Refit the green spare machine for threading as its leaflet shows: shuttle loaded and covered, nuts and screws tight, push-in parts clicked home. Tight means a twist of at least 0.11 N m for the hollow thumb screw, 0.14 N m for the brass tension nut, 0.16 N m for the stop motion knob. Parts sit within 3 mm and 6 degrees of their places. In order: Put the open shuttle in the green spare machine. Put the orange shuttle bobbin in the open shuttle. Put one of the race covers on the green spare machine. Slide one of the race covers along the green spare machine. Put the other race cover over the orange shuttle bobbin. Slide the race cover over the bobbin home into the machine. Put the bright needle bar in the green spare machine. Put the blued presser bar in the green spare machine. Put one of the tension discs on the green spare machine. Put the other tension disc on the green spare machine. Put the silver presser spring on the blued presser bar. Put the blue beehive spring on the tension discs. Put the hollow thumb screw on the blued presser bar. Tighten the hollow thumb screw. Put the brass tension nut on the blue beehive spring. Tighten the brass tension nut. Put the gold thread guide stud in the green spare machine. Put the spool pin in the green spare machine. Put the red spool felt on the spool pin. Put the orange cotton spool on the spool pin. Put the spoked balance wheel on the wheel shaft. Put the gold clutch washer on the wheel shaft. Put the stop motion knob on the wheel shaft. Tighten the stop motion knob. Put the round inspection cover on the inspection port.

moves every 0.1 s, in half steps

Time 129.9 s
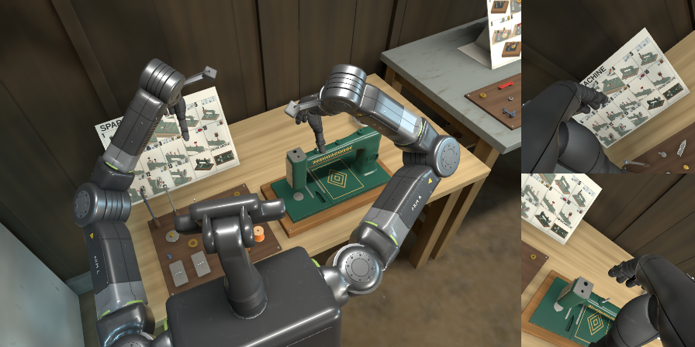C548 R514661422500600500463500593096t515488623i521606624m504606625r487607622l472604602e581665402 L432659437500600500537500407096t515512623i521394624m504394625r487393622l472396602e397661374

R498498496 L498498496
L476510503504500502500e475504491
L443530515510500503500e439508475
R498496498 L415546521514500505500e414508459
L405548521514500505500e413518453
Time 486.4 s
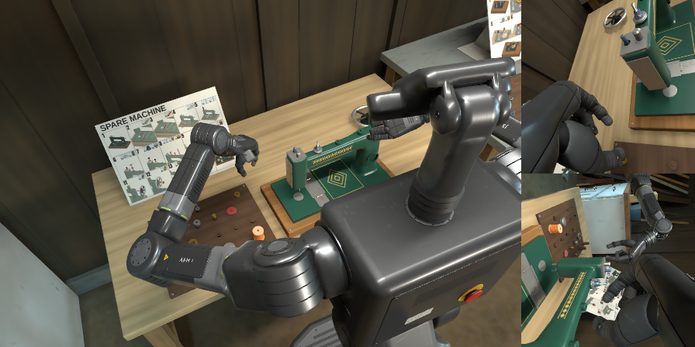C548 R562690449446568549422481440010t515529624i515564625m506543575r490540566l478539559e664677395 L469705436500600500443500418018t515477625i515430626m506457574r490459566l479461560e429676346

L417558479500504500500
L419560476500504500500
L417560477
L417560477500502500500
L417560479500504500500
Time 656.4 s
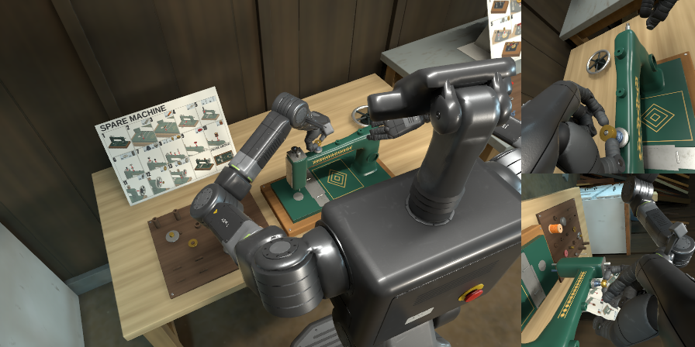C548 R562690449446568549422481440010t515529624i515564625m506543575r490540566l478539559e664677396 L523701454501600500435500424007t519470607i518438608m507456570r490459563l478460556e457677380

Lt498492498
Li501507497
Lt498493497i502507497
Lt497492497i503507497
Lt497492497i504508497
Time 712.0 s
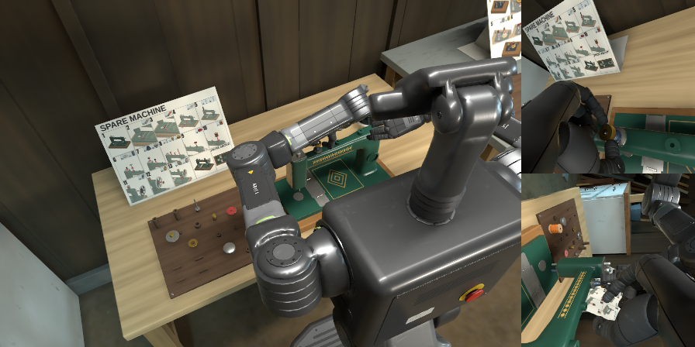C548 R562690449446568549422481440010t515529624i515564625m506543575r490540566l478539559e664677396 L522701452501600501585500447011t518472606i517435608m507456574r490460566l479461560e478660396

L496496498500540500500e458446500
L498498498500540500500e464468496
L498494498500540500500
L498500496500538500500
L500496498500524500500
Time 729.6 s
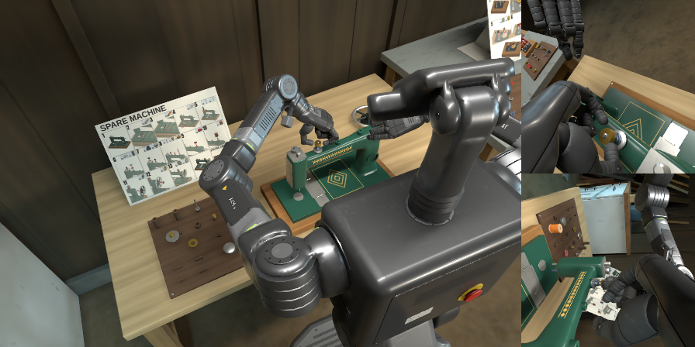C548 R562691449446568549422481440010t515529624i515564625m506543575r490540566l478539559e664677396 L524700452501600500400501506013t516474607i518435608m506457573r490459563l478460557e464665389

Lr500500502
hold
Lr500501502l501501501
hold
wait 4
L498490498t500502500i500497500
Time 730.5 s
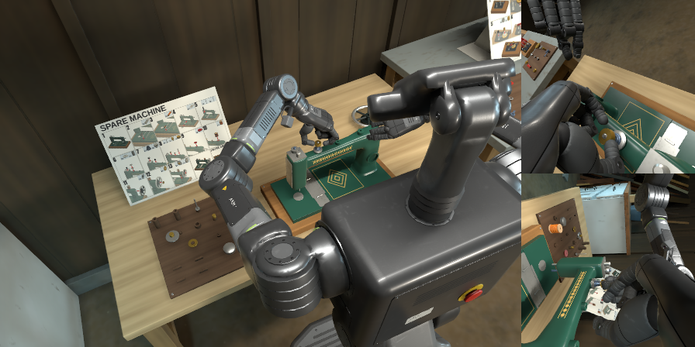C548 R562690449446568549422481440010t515529624i515564625m506543575r490540566l478539559e664677396 L524700452500600500400500506011t517472607i518435608m506457574r490460566l479461559e464665389

L498484498
L500480498
L500480498t500501500
L500478500
L498478500500498500500
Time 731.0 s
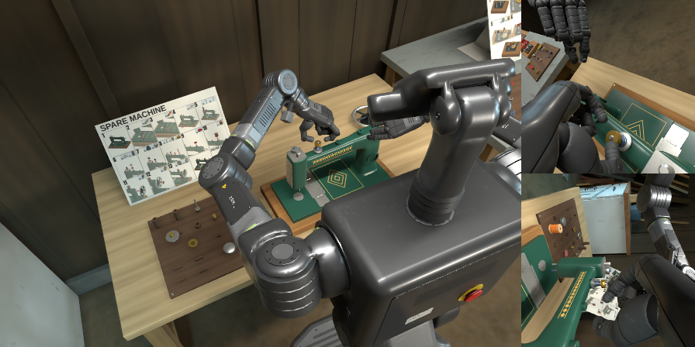C548 R562691449446568549422481440010t515529624i515564625m506543575r490540566l478539559e664677396 L524696452500600500400500506014t517474607i518432608m506456574r490460566l479461559e464663390

L498484498500484500500
L498490496500468500500
L498494496500458500500
L498494498500458500500
L498494500500458500500
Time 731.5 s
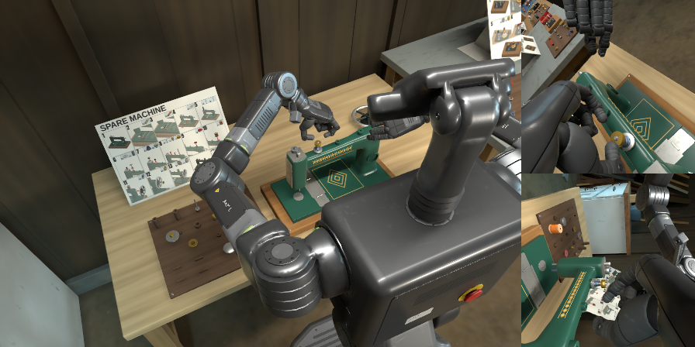C548 R562691449446568549422481440010t515529624i515564625m506543575r490540566l478539559e664677396 L524694452500600500401500483014t517474607i518432608m506456574r490460566l479461559e459664387

L498494500502460500500
L498494498502458500500
L498494496500458498500
L500494496500458498500e481496491
L498494498500458500500
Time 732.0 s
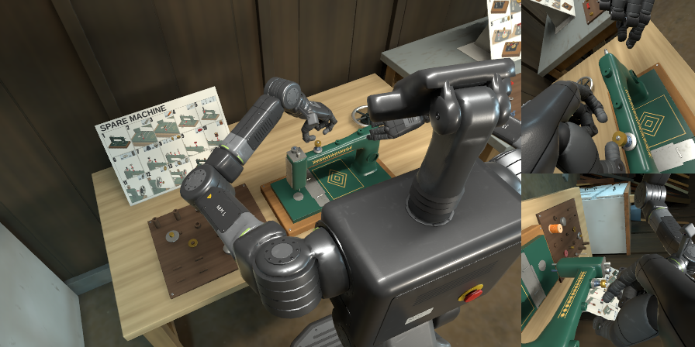C548 R562691449446568549422481440010t515529624i515564625m506543575r490540566l478539559e664677396 L523693453501600500415500448014t517474607i518432608m506456574r490460566l479461559e453665384

L498492498500460500500
L500492498500460500500
L500492498500458500500
L500492498500460500500
L498494498500476500500
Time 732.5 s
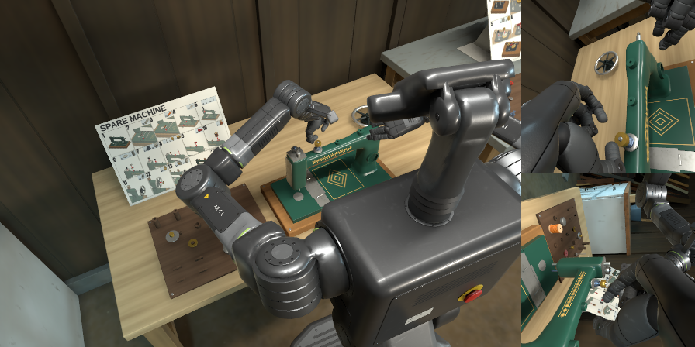C548 R562690449446568549422481440010t515529624i515564625m506543575r490540566l478539559e664678396 L523691453501600500442500419014t517474607i518432608m506456574r490460566l479461559e452664383

L500496498502492500500
hold
L498498496500500500500
hold
Lt500503504i498496505
Lt500512513i497485514
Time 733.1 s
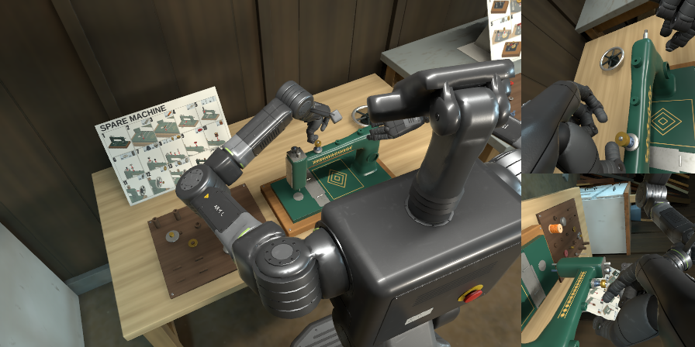C548 R562690449446568549422481440010t515529624i515564625m506543575r490540566l478539559e664678396 L523691453500600500445500416016t517474607i517431609m506456574r490460566l479461559e452664383

L500498498t500525517i498471516
Lt499529513i499469509
Lt499526504i501480502
Lt498515499i501492499
hold
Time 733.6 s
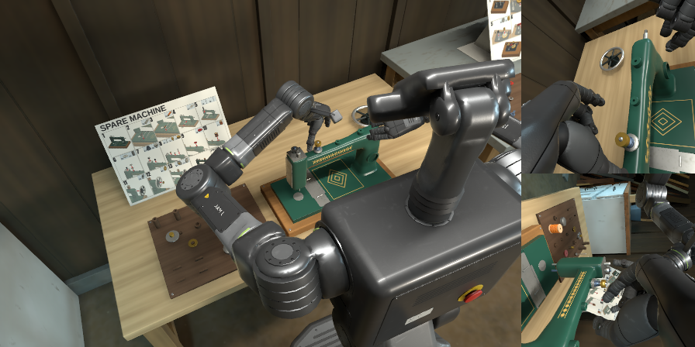C548 R562690449446568549422481440010t515529624i515564625m506543575r490540566l478539559e664678396 L523691453500600500445500416068t516509624i515395624m506456574r490460566l479461559e452664383

hold
hold
Lt500493501i500502500
Lt500488501i500507501
Lt500484501i500512501
Lt500487500i500515501
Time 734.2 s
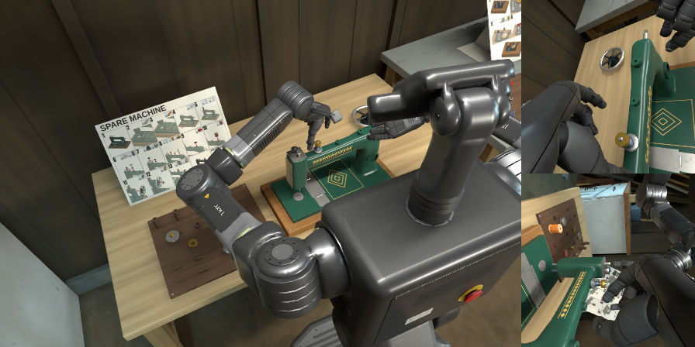C548 R562690449446568549422481440010t515529624i515564625m506543575r490540566l478539559e664678396 L523691453500600500445500416056t515500624i515402625m506456574r490460566l479461559e452664383

Lt500487500i500514500
Lt500486500i500513500
Lt500484500i500512500
Li500512500
Lt500501500i500502500
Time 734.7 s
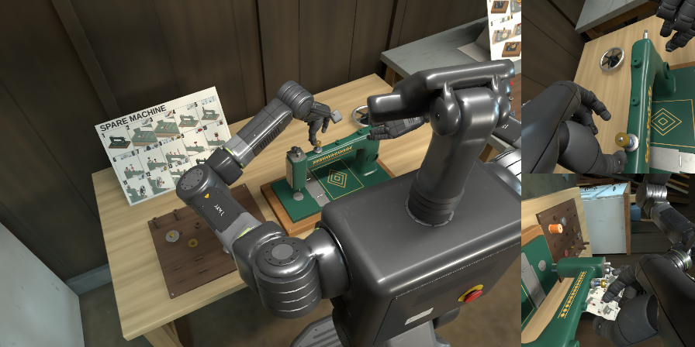C548 R562690449446568549422481440010t515529624i515564625m506543575r490540566l478539559e664678396 L523691453500600500445500416024t515479624i515424625m506456574r490460566l479461559e452664383

Lt500492498i500510498m500500498r500500499l500500499
Lt500499500i500503500m500500499r499500500l500500501
Lt500497500i500504500m500500501
Lt500497500i500503500m500500501l500499500
Lt501485497i502516497m500500498r500500498l500500498
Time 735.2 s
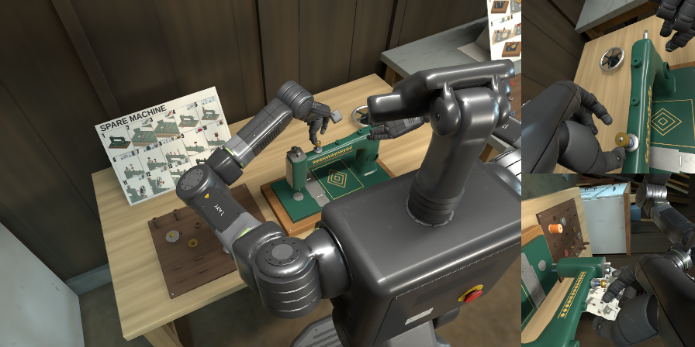C548 R562690449446568549422481440010t515529624i515564625m506543575r490540566l478539559e664678396 L523691453500600500445500416018t515476624i516430625m506457574r490460566l479461560e452664383

Lt499500500i499500500m500499500r501500500l500500499
Lt499504501i499496501m500500501l500500501
Ll500500501
L498506498r500500501
L496512498
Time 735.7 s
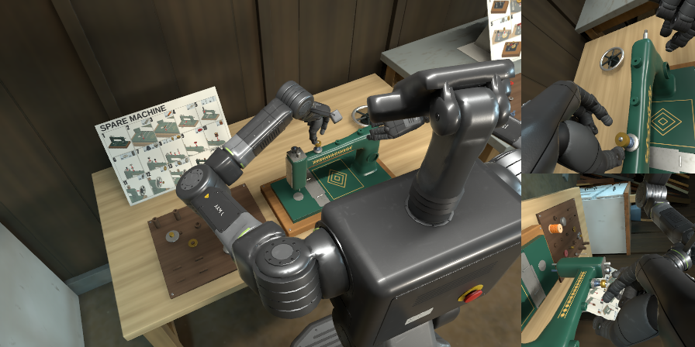C548 R562690449446568549422481440010t515529624i515564625m506543575r490540566l478539559e664678396 L523692453500600500445500416017t515476624i515430625m506456575r490460566l479461560e452665383

L498516496
L500514496
L500510496
hold
hold
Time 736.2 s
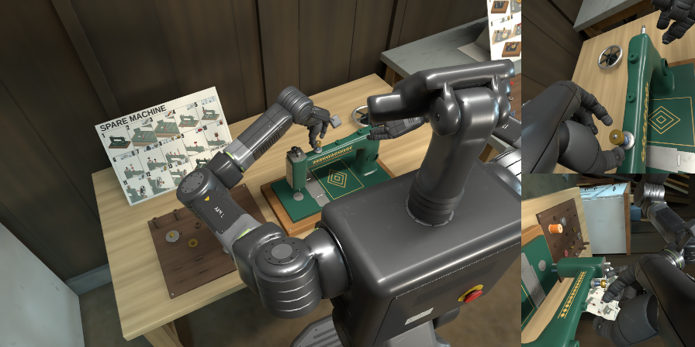C548 R562690449446568549422481440010t515529624i515564625m506543575r490540566l478539559e664678396 L523695453500600500445500416018t514476624i515430625m506456575r490460566l479461560e452666382

hold
Re500492494 L498504498e502494496
L498508500
L498512500
L498516496
L498506496
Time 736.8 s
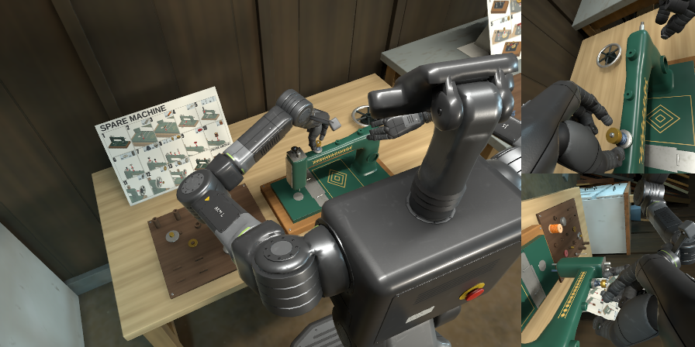C548 R562691449446568549422481440010t515529624i515564625m506543575r490540566l478539559e664677395 L523698453500600500445500416018t514476624i515430625m506456575r490460566l479461560e452667381

hold
L500498498
Lt501494500i500505500
hold
Lt500494500i500505500
Lt500495500i500505500
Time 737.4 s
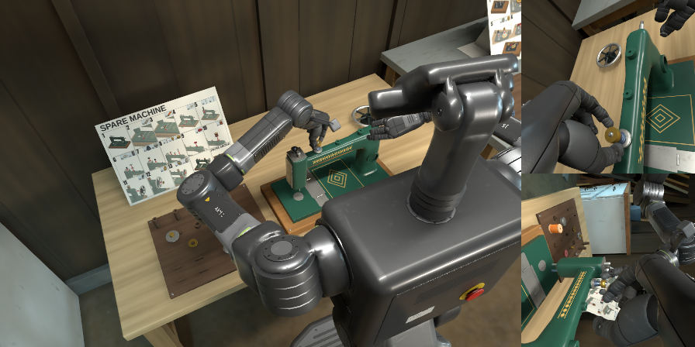C548 R562690449446568549422481440010t515529624i515564625m506543575r490540566l478539559e664677395 L523698453500600500445500416011t515471624i515434625m506457574r490460566l479461560e452667381

Lt500496500i500505500
Lt500501500i500505500
Lt500496499i500505499
Lt501485495i502515495m500500497r500500498l500500498
Lt503474490i505524490r500500497l501500497
Lt503471488i505526488m500500497
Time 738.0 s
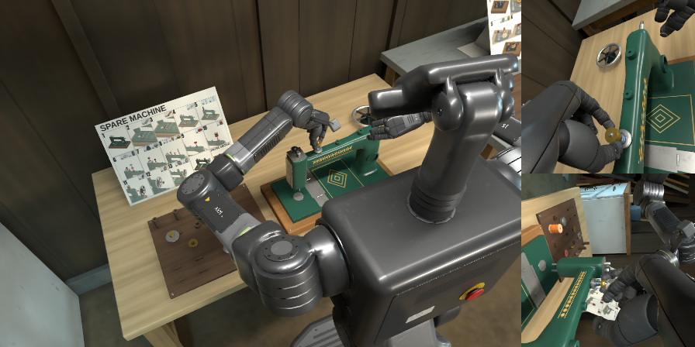C548 R562691449446568549422481440010t515529624i515564625m506543575r490540566l478539559e664677395 L523698453500600500445500416005t515468624i518439626m506456572r490460564l479461558e452667381

Li502527488m500500497r500500497l501499497
Lt505473489m500500497r500500497
Lt508472489i501524489m500500497l500500498
Lm500500497r500500497l500500498
hold
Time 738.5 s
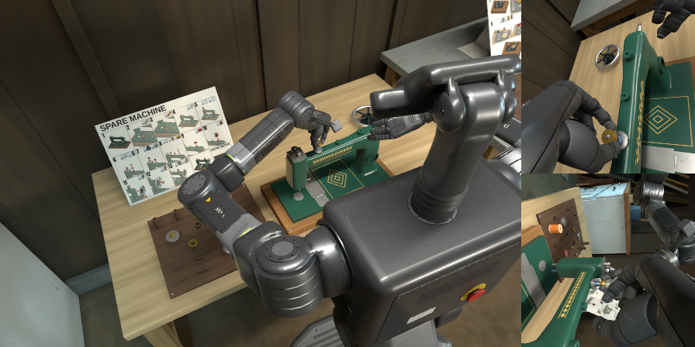C548 R562690449446568550422481440010t515529624i515564625m506543575r490540566l478539559e664677395 L524698453501600500445500417003t512467624i517441625m506456568r491460560l479460554e452667381

L490496503500500500500t509471488m500500497r500500497l500499498
L492496502500504500500
L492496502502508502500t507472488m500500497r499499498l500499498
L492496502502510502500
L492496500500510500500
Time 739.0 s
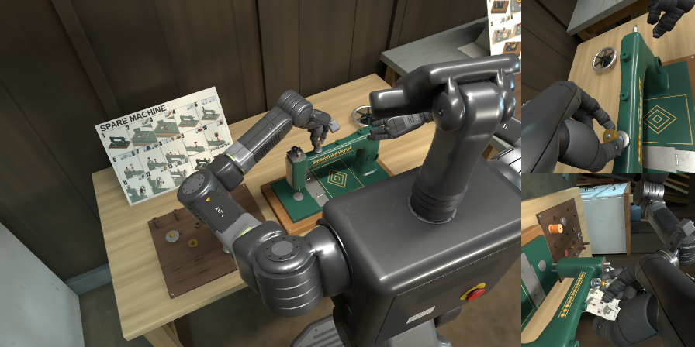C548 R562690449446568549422481440010t515529624i515564625m506543575r490540566l478539559e664677395 L524698453500600500440500420003t518467624i516441625m507456564r490459557l479459552e452667381

L492496500500510500500t502473488i504524489m500499499r500499499l500499499
L492496500500510500500
L494496500500510500500
L496496500500510500500i503525488r500498499
L496498500502512500500
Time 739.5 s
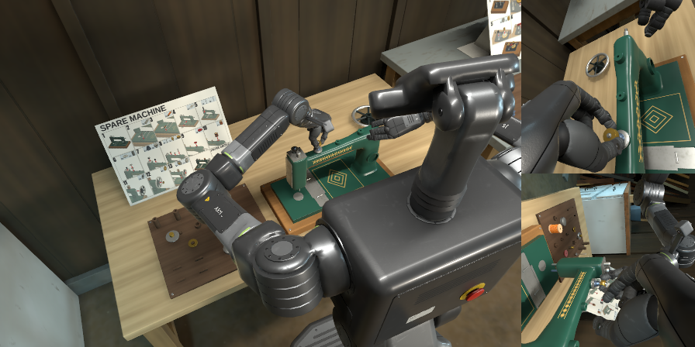C548 R562690449446568549422481440010t515529624i515564625m506543575r490540566l478539559e664677395 L523698453501600500433500426003t519466624i517440625m507455563r490458556l478458551e452667381

L496498500502512500500
L494496500500510500500
L496496502500510500500t499474489
L496498502500510500500
L496496502500512500500
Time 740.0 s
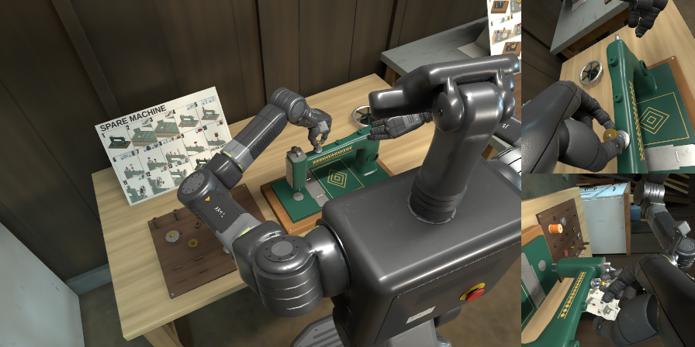C548 R562690449446568549422481440010t515529624i515564625m506543575r490540566l478539559e664677395 L523698453501600500426501433003t520466624i516440625m507455563r490457556l478458551e452666381

L496496500500512500500
L496496500500512500500t497475489
L494496502500510500500
L490496505502510502500
L484498507502510502500t496486494
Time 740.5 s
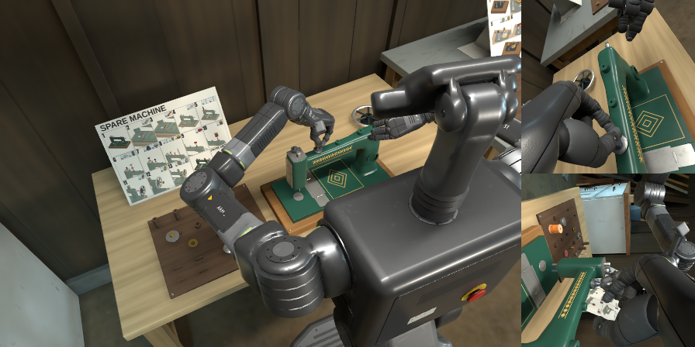C548 R563690449446568550422481440010t515529624i515564625m506543575r490540566l478539559e664677395 L525698452501600500419500442000t522454620i517446623m507455563r490457556l478458551e453666382

L484498507502510500500
L484498507500510500500t492508505i498492503m500501511r500503511l501503509
L486498507500510500500t492506504
L486498505500510502500t492506504
L488500505500510502500t491504503i499497500
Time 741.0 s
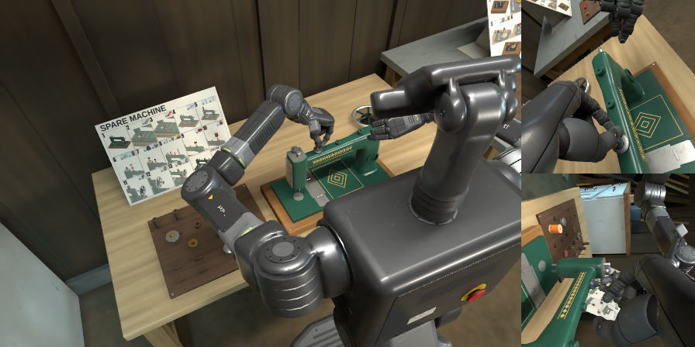C548 R562690449446568550422481440010t515529624i515564625m506543575r490540566l478539559e664677395 L525698452501600500413501450000t524452622i516439626m507457573r490460566l479461559e454666383

L488502505500510502500t492502500i501509497r500500499
L498500500500500500500t493492496i503520493m500500497r500500497l500500498
Lt494483490i505527488
Li505524488m500500497r500500497l501500497
Li504522489m500500497r500500497l501500497
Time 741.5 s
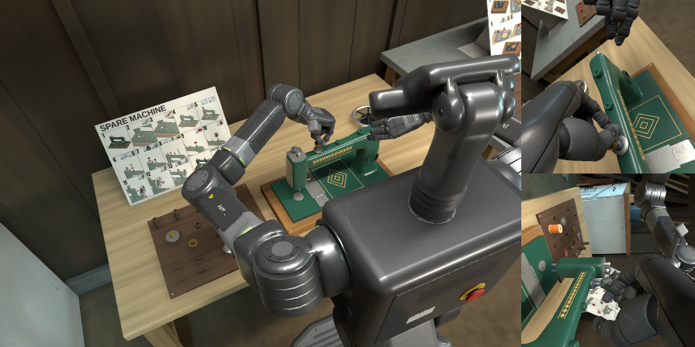C548 R562690449446568549422481440010t515529624i515564625m506543575r490540566l478539559e663677395 L525698452501600500412501452000t523449620i517446624m507456571r490460563l479461557e454666383

L492498500t496485492m500500497r500500497
Lm500500497r500500497l500500498
Lm500500497r500500497l500500498
Lt492508504i499496501m499500506r500500505l499500505
Lt493501501i500506498m500500505r500500505l500500504
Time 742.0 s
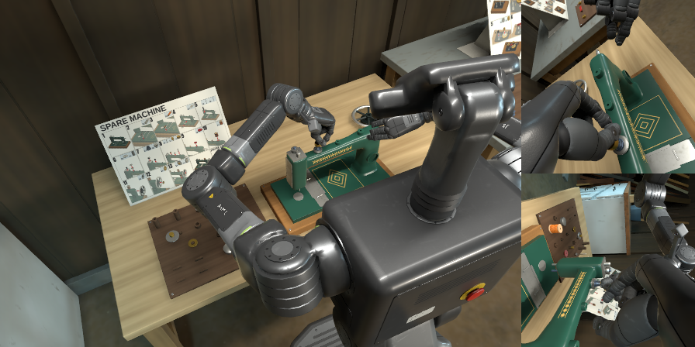C548 R562690449446568549422481440010t515529624i515564625m506543575r490540566l478539559e664677395 L525698452501600500412501452000t523449620i517446624m507456567r490460559l479461554e454666383

Lt494491496i502516493m500500502r500499502l500499501
Lt496484491i505525488m500500497r500500497
Lt493508503i500498501m500500502r500500502l500500502
Lt493499499i501508497m500500502r500500502l500500502
Lt494490495i503518492m500500499r500499499l500500499
